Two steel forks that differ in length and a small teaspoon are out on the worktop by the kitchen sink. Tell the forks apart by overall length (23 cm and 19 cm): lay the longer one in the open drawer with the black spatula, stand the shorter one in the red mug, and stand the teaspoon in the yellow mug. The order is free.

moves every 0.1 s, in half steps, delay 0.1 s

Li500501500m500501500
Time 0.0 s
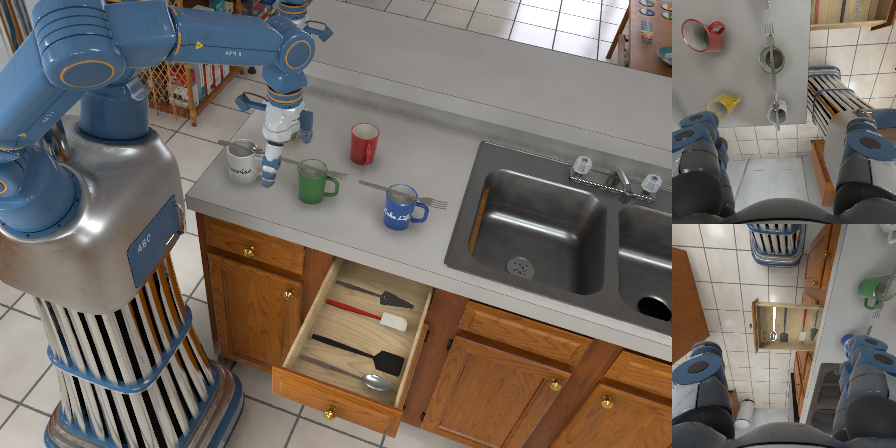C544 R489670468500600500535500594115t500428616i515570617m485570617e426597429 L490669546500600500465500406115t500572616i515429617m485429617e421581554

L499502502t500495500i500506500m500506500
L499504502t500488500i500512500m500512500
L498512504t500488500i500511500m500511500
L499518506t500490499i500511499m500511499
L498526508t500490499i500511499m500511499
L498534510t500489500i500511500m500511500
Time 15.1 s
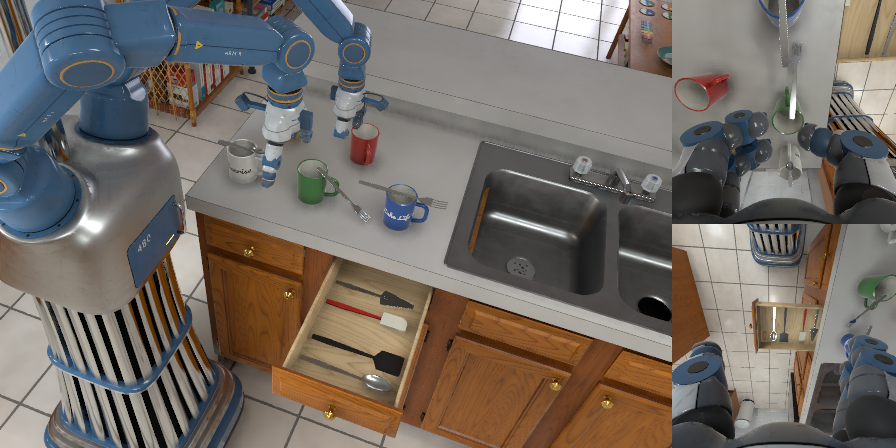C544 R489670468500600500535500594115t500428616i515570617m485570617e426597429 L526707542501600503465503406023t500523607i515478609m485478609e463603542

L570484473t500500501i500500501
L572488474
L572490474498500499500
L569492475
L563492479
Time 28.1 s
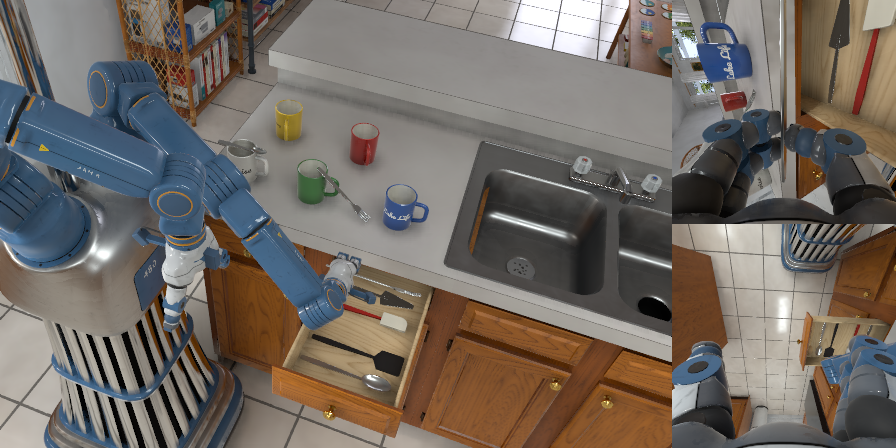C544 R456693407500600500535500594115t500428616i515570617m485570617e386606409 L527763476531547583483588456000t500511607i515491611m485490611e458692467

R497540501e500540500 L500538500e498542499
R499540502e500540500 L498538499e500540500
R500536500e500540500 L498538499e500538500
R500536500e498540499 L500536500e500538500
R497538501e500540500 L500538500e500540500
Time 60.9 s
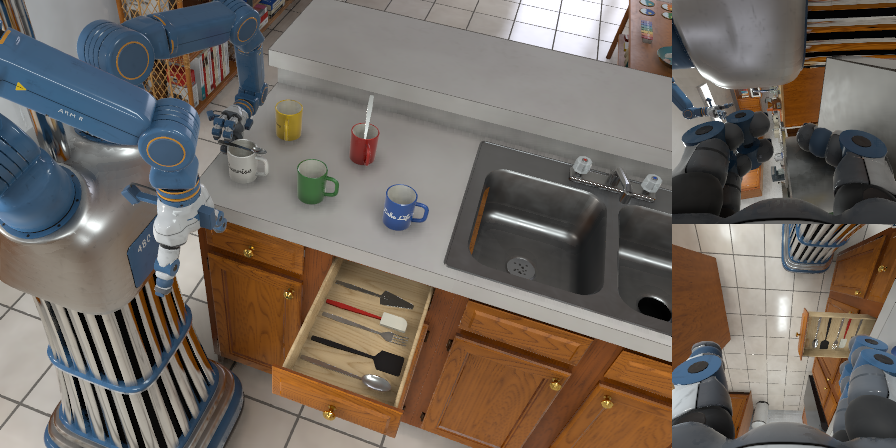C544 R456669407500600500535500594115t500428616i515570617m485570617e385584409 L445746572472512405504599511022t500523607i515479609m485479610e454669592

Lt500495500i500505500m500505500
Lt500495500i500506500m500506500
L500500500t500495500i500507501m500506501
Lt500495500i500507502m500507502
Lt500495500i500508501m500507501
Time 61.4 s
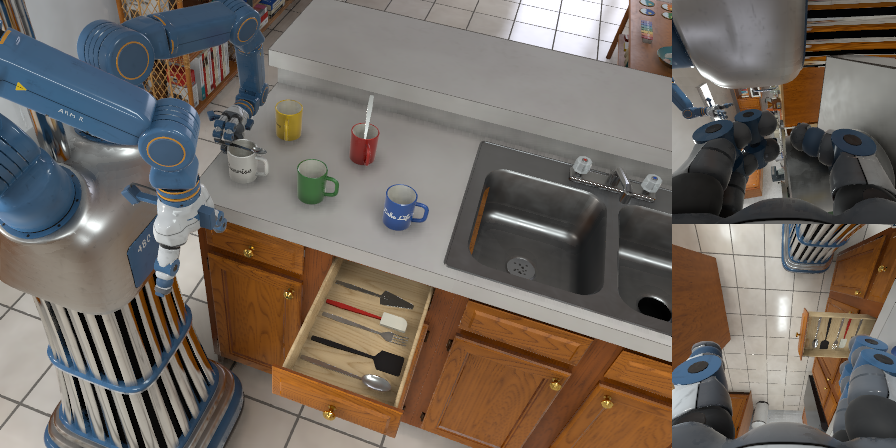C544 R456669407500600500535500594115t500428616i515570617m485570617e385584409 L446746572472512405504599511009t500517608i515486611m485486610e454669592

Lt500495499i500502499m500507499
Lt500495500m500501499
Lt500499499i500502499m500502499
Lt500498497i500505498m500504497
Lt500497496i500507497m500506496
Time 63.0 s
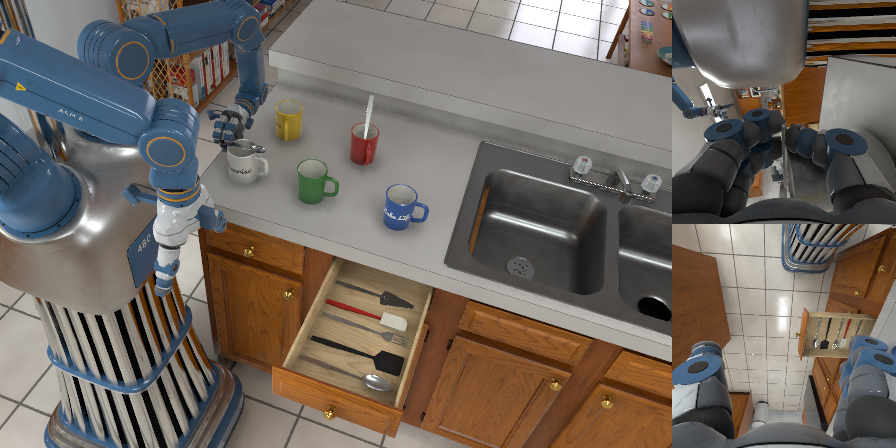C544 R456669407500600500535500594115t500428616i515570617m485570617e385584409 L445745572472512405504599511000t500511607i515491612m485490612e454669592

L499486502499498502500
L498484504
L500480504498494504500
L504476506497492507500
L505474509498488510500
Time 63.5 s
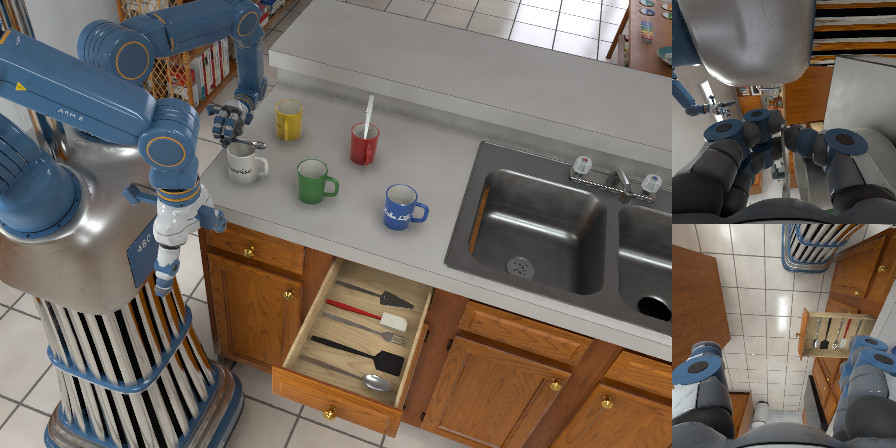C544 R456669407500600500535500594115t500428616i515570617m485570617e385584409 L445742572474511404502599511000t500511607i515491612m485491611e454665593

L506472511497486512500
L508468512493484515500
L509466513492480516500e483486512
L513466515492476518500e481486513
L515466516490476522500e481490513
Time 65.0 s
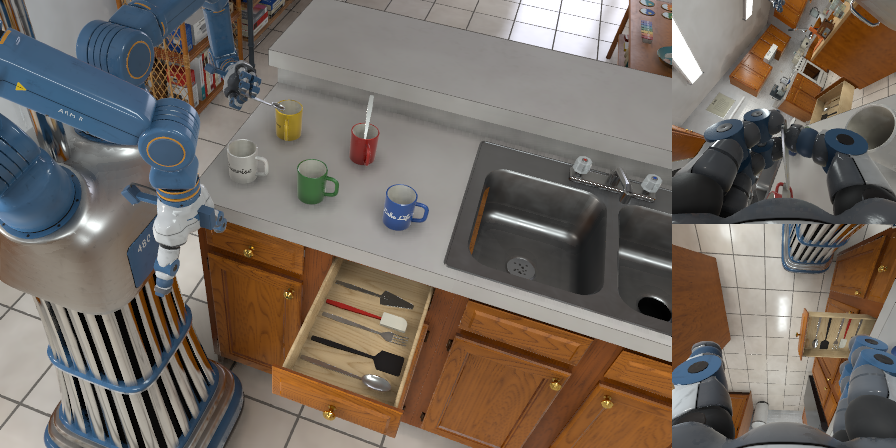C544 R456670407500600500535500594115t500428616i515570617m485570617e385584409 L460716587540494408451583473000t500512607i515491612m485491611e433650605

L533482524491470524500e476472504
L533484524491470524500e490470498
L533486524492472523500
L532490521492472523500
L532490521491472524500
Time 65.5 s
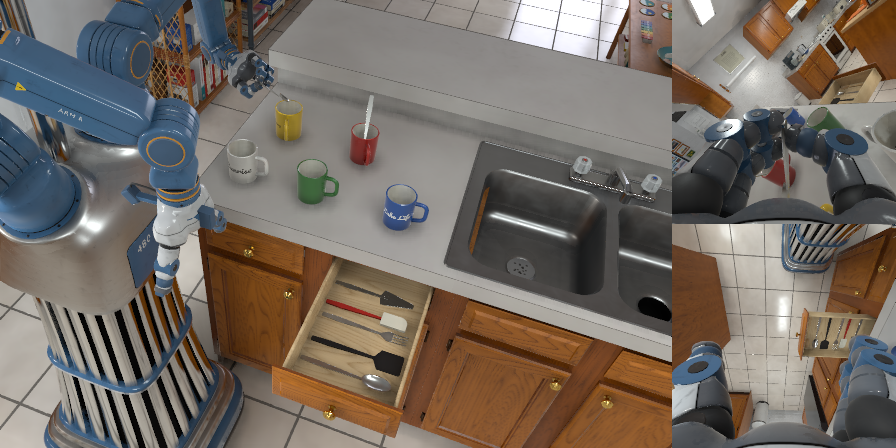C544 R456670407500600500535500594115t500428616i515570617m485570617e385584409 L469712593564498423444568452000t500512607i515491612m485491611e428642605

L534492522491472524500
L535496520491472524500
L533498520491470524500
L531500519492470523500
L530502516492472523500
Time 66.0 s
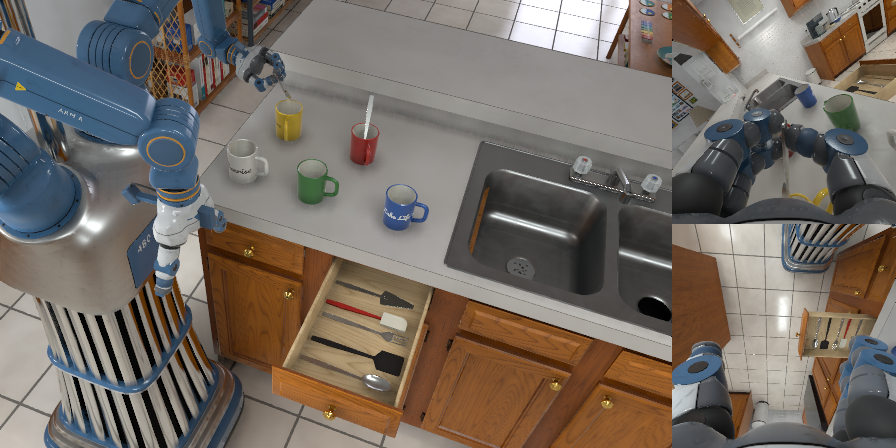C544 R456669407500600500535500594115t500428616i515570617m485570617e385584409 L479710599581509443446549432000t500512607i515491612m485491611e429633602

L525504514492474523500
L521506512493476521500
L520506509494480517500
L517506506495482515500
L514506504496484514500
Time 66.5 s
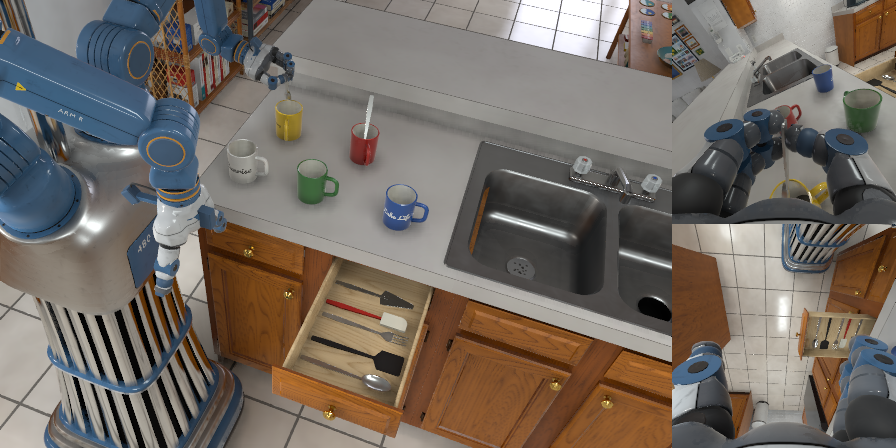C544 R456669407500600500535500594115t500428616i515570617m485570617e385584409 L486711603590523462456534417000t500512607i515491612m485491611e431626599

L510506502497488512500
L508504502497492507500
L506504501497494505500
L504504502500496504500
hold
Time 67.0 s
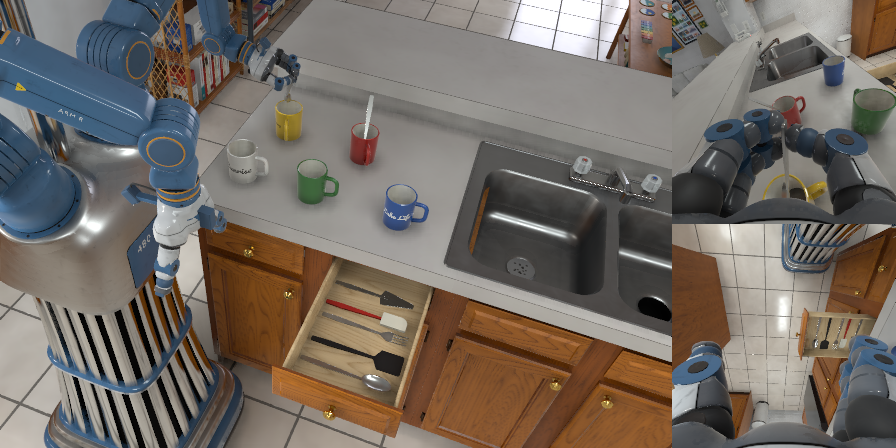C544 R456669407500600500535500594115t500428616i515570617m485570617e385584409 L489713603591530470462527411000t500512607i515491612m485491611e432623597

L500500500500498500500
hold
hold
L500504500i500505496
L499510502
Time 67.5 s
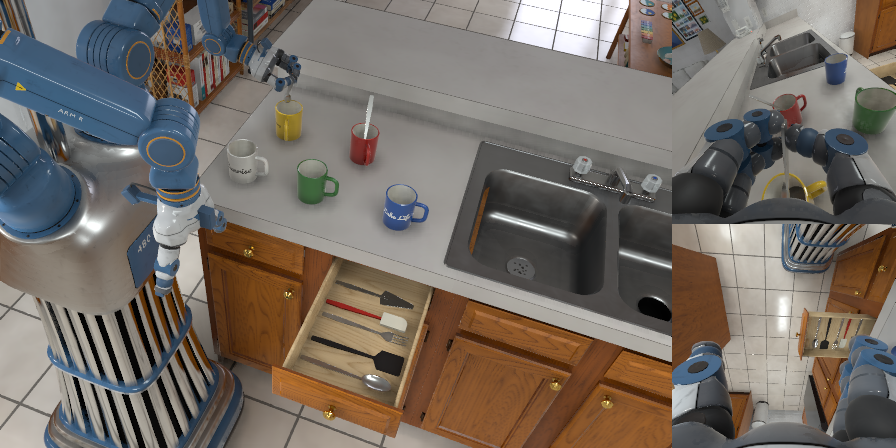C544 R456669407500600500535500594115t500428616i515570617m485570617e385584409 L489713603591531472463527411000t500512607i515491612m485491611e432623597

L500518504
L500526504
L501534507
L501540507
L501542507
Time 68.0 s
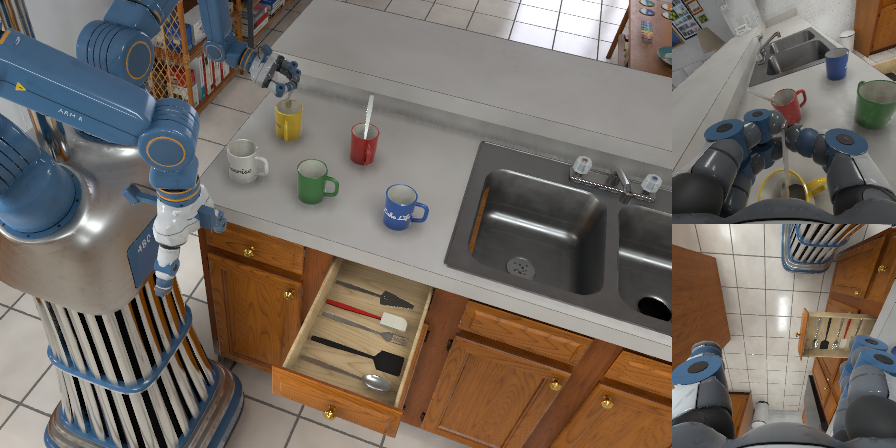C544 R456669407500600500535500594115t500428616i515570617m485570617e385584409 L489720604591531472463527411000t500512607i515491611m485491611e433628599

L500540509
L500540509
L500540509
L500540509
L500540509e495540511
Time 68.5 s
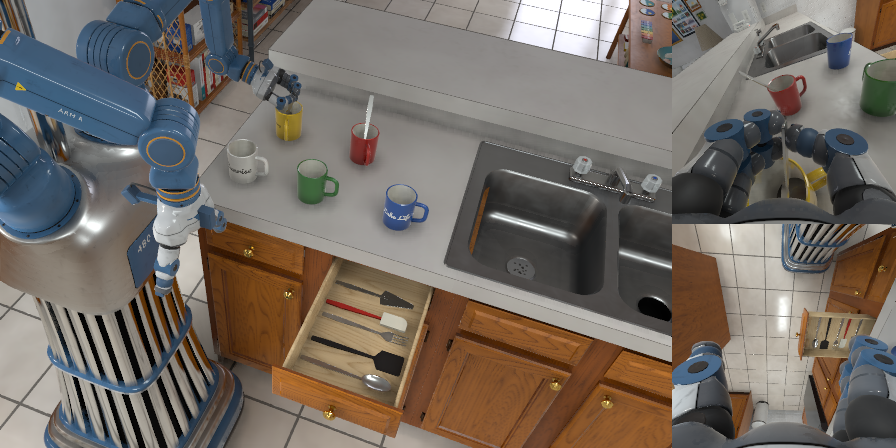C544 R456669407500600500535500594115t500428616i515570617m485570617e385584409 L490731607591531472463527411000t500512607i515491611m485491611e434640602

L501536507
L501528507
L500520504
L499512502
L500506500
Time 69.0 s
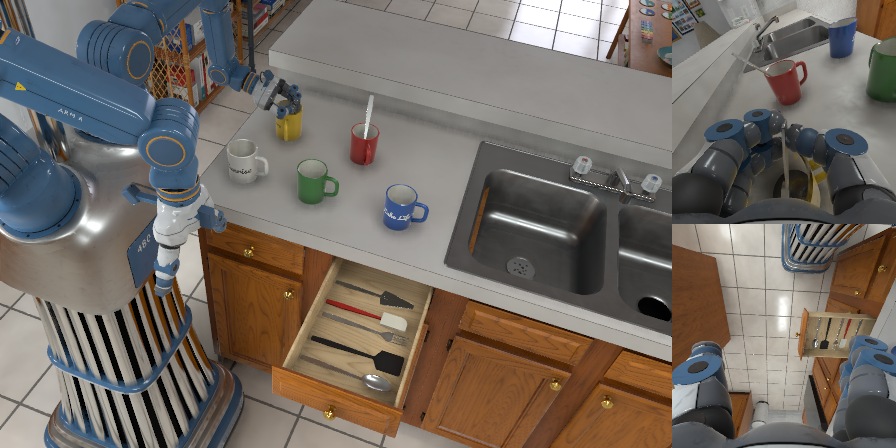C544 R456669407500600500535500594115t500428616i515570617m485570617e385584409 L490740609591531472463527411000t500512607i515491611m485491611e434649604

L499504502
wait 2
Lt500498499i499504497m499503498
Lt500499499i500501499m500501499
Lt500501500i500499499m500499499
Lt500501500i500497499m500497499
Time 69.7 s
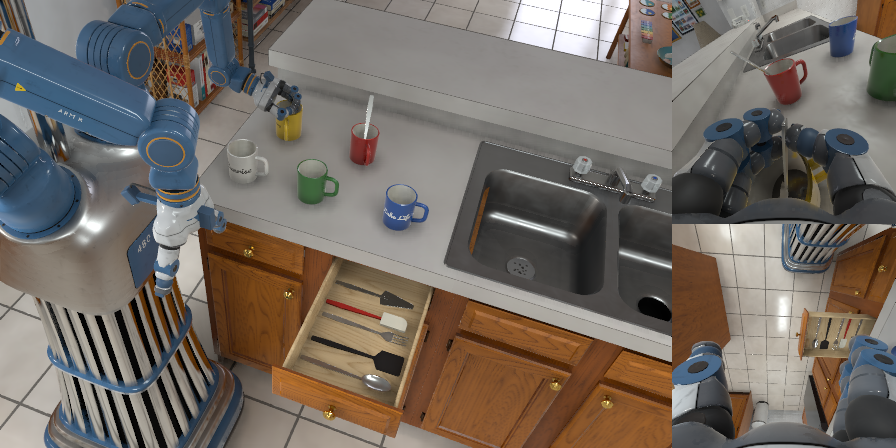C544 R456670407500600500535500594115t500428616i515570617m485570617e385584409 L490740609591531472463527411000t500512607i516491611m486490611e434649604

Lt500502500i500496499m500496499
Lt500503500i500496499m500496499
Lt500506500i500494499m500494499
Lt500511500i499489499m499489499
Lt500515501i499485500m499487500
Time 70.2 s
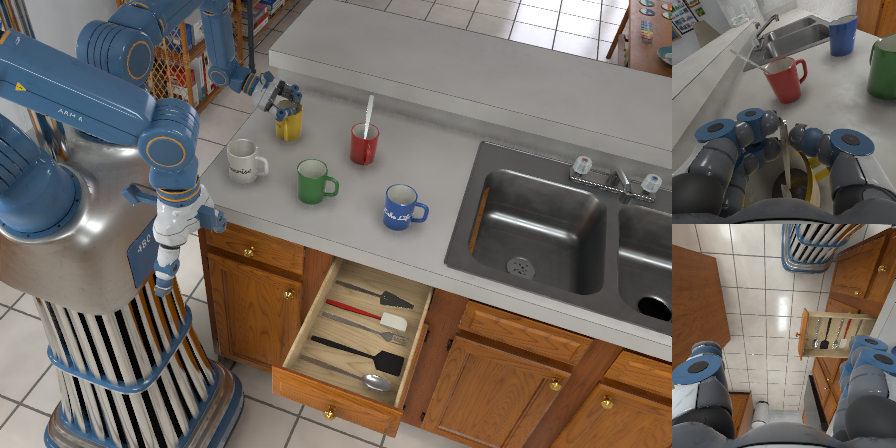C544 R456669407500600500535500594115t500428616i515570617m485570617e385584409 L490741609591531472463527411009t500517607i516486609m486485610e434649604

Lt500516501i499485500m499486500
Lt500519504i500480504m500480504
Lt500520508i500478508m500478508
Lt500520507i500477507m500477507
Lt500518504i500479504m500479504
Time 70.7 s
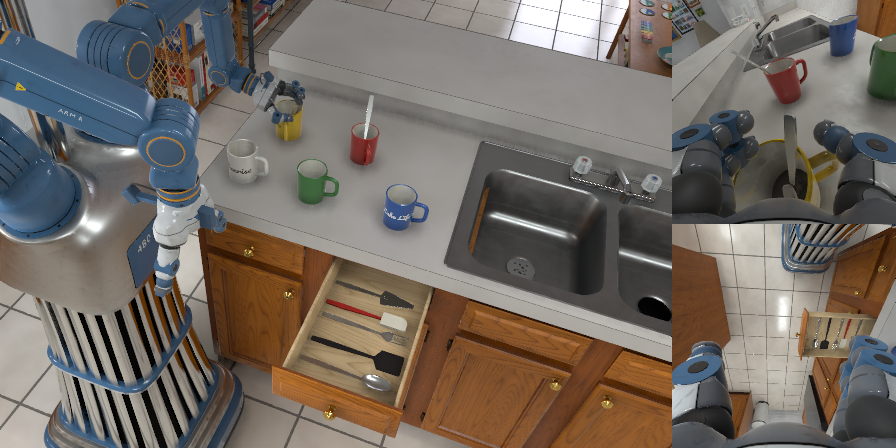C544 R456669407500600500535500594115t500428616i515570617m485570617e385584409 L490741609591531472463527411059t500542614i515460615m485460615e434649604

Lt500518501i500480501m500480501
Lt500519500i500481500m500481500
Lt500516499i500486500
Lt500510499
Li500495500m500495500
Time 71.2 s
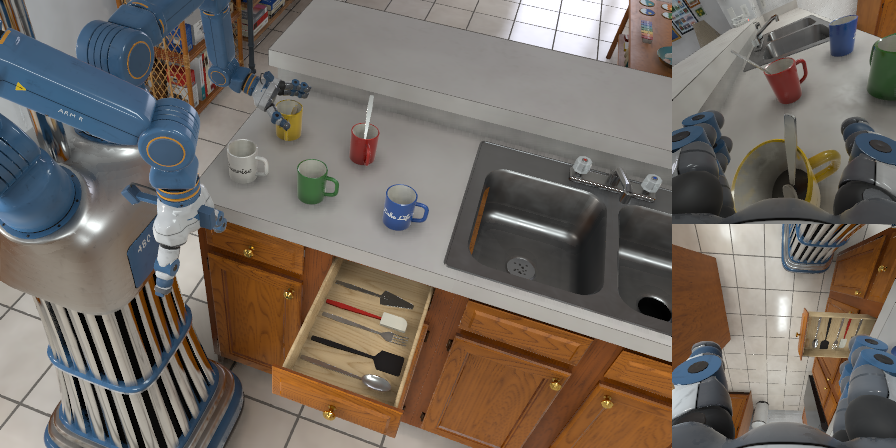C544 R456669407500600500535500594115t500428616i515570617m485570617e385584409 L490741609591531472463527411113t500568616i515433618m485433618e434649604

Lt500502500m500497500
Li500499500
hold
hold
L500498500
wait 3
L498498499
hold
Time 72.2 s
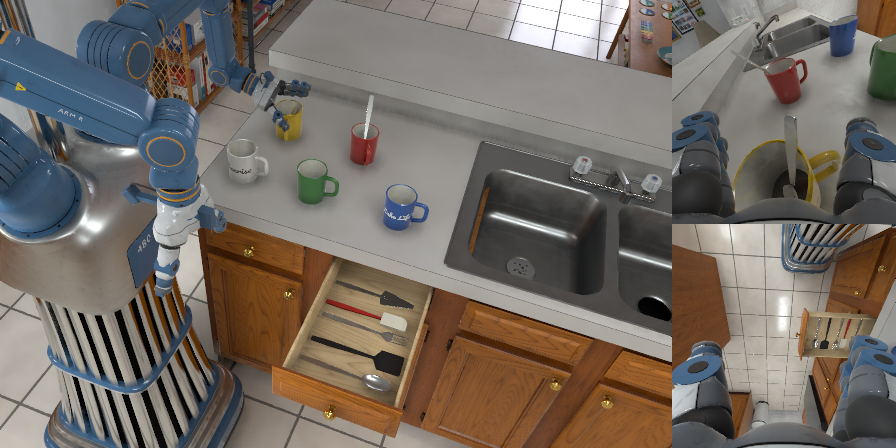C544 R456669407500600500535500594115t500428616i515570617m485570617e385584409 L490741609591531472463527411115t500572616i515430618m485429617e434649604

hold
L500498500
L499494502
L497492501
L496490500
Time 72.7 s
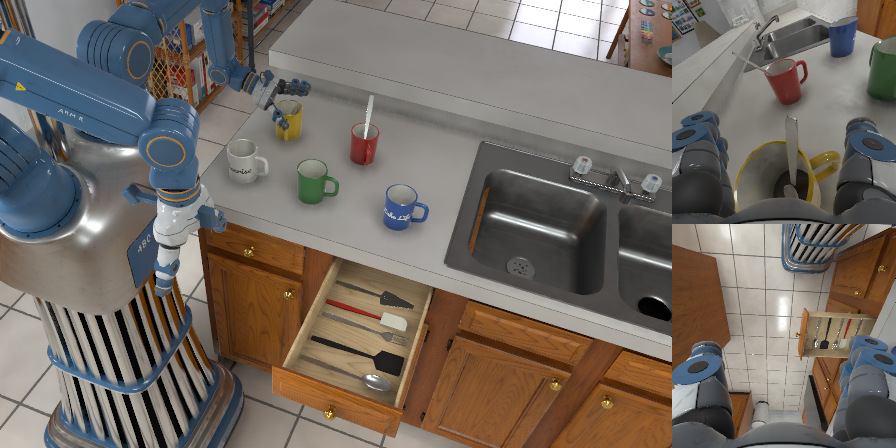C544 R456669407500600500535500594115t500428616i515570617m485570617e385584409 L490740609591531472463527411115t500572616i515430618m485429617e434648604

L496488500
L495484502
L495480502
L495478502
L493476501
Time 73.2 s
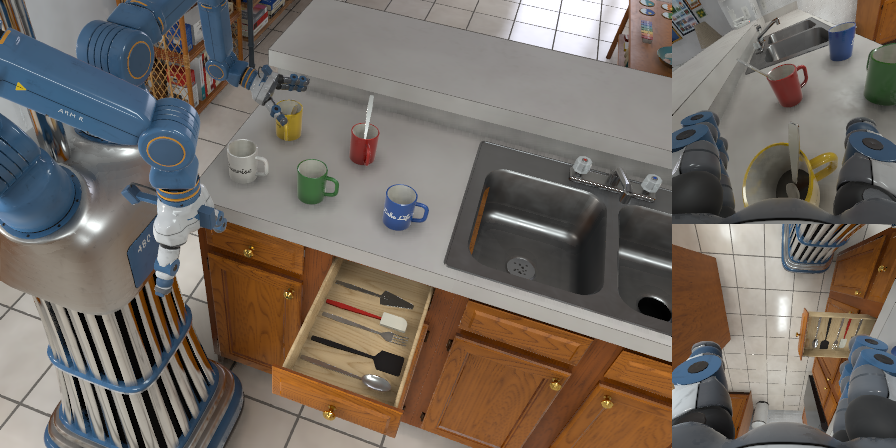C544 R456669407500600500535500594115t500428616i515570617m485570617e385584409 L489735609591531472463527411115t500572616i515430618m485429617e433645604

L493474501
L491472500
L491472500
L489470499
L489468499
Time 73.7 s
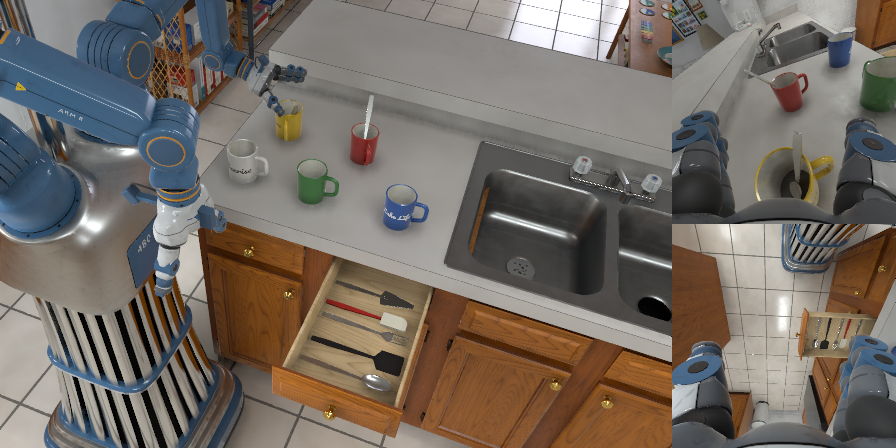C544 R456669407500600500535500594115t500428616i515570617m485570617e385584409 L486728609591531472463527411115t500572616i515430618m485429617e432638603

L489468499
L489466499
L489464499
L489464499
L487462499
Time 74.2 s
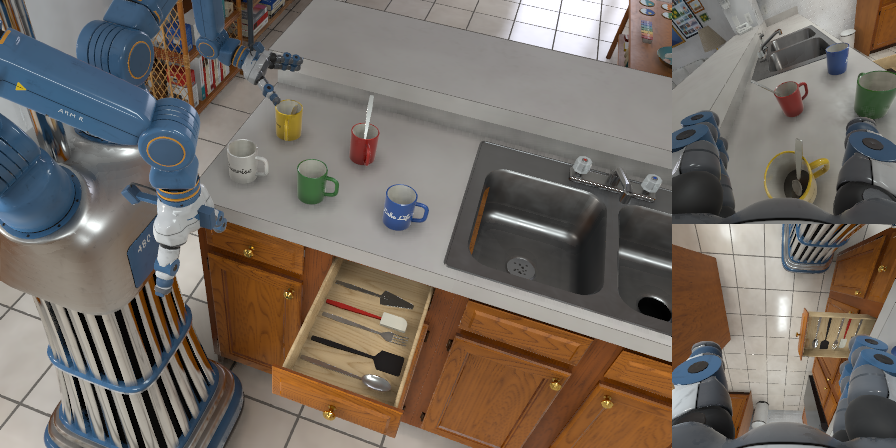C544 R456669407500600500535500594115t500428616i515570617m485570617e385584409 L483719609591531472463527411115t500572616i515430618m485429617e430629600

L487460499
L487460499
L487460499
L487458499
L488458497
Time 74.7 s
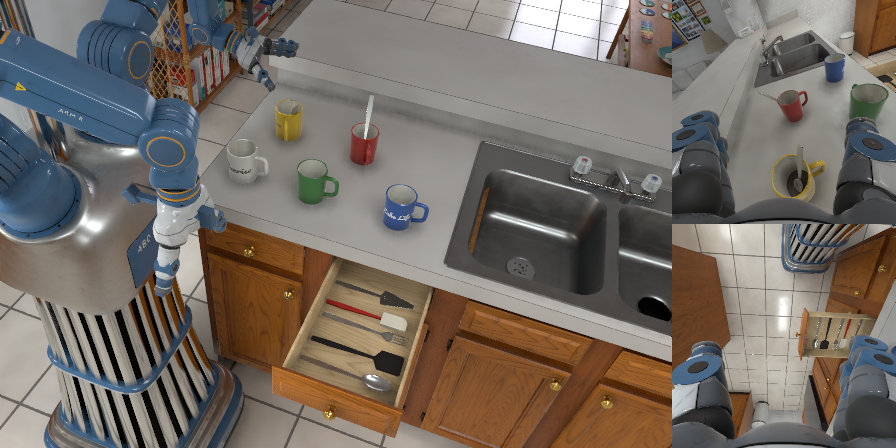C544 R456669407500600500535500594115t500428616i515570617m485570617e385584409 L480708609591531472463527411115t500572616i515430618m485429617e428620597

L488458497
L487464499
L489470499
L492476498
L494480499
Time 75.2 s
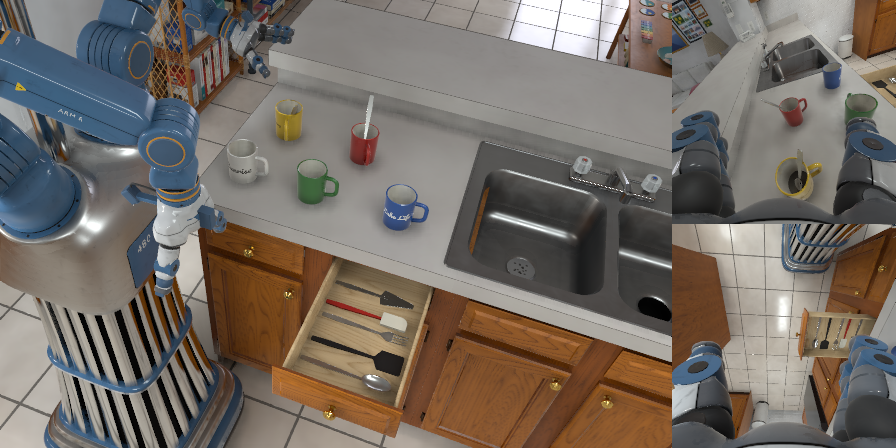C544 R456669407500600500535500594115t500428616i515570617m485570617e385584409 L477698608591531472463527411115t500572616i515430618m485429617e425611592

L496486500
L496490500
hold
hold
hold
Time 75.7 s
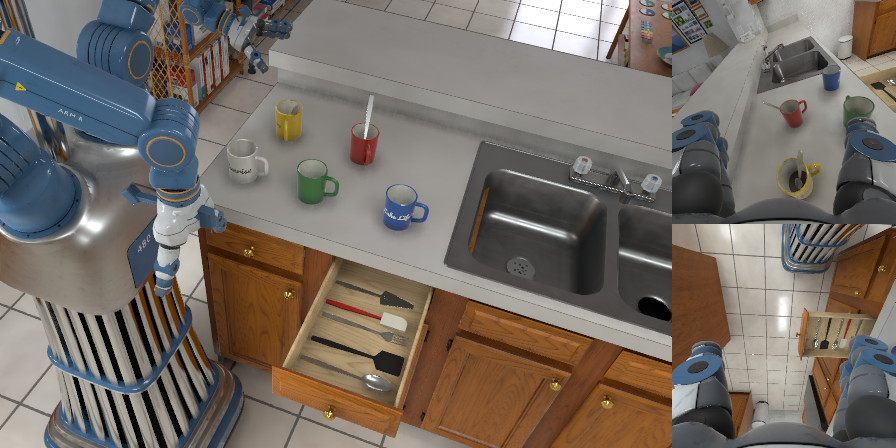C544 R456669407500600500535500594115t500428616i515570617m485570617e385584409 L476695608591531472463527411115t500572616i515430618m485429617e424608590

hold
hold
hold
hold
hold
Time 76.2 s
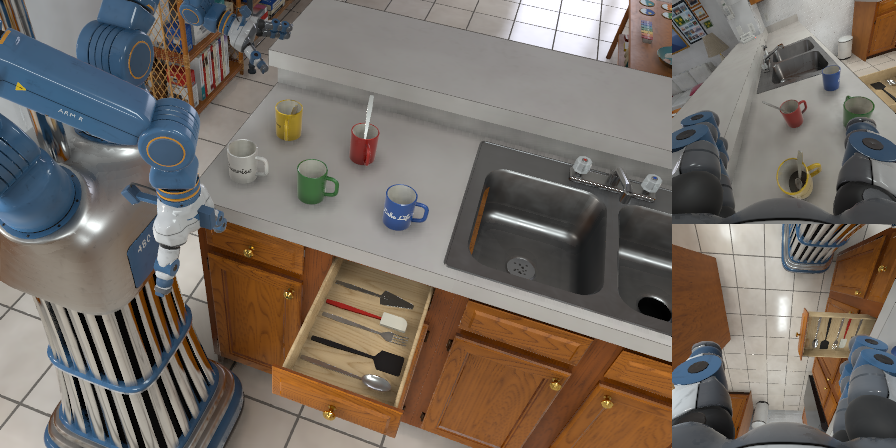C544 R456669407500600500535500594115t500428616i515570617m485570617e385584409 L476695608591531472463527411115t500572616i515430618m485429617e424608590

hold
hold
hold
hold
hold
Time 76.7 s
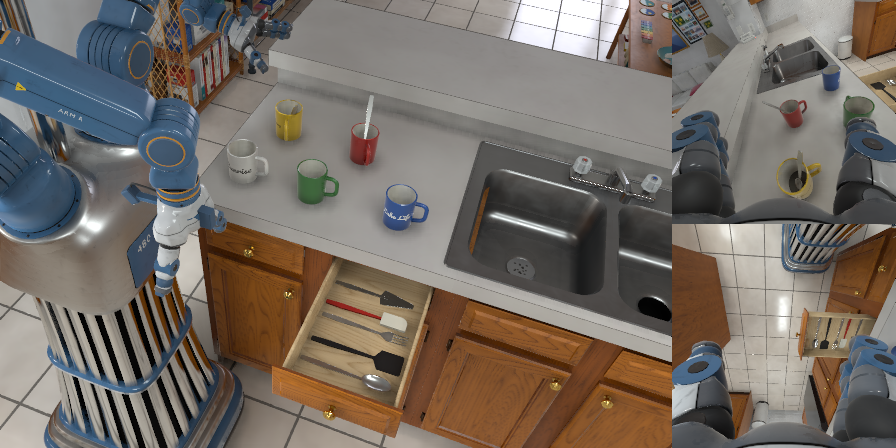C544 R456669407500600500535500594115t500428616i515570617m485570617e385584409 L476695608591531472463527411115t500572616i515430618m485429617e424608590

done
